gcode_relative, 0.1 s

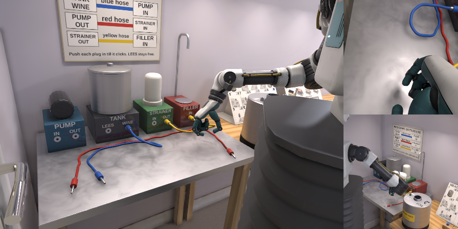R 299 -339 60, -35 19 -92, 87 42 -25, 20, tips 16 22 106, 17 72 108, 7 43 74, -10 40 66, -22 39 59. Base. Camera 188 446 433, 30 -88 -35, -94 -34 6

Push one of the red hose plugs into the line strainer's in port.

G91 G1 X-13.2 Y-3.6 Z-3.9 A0.6 B-1.4 C4.6 S20.4
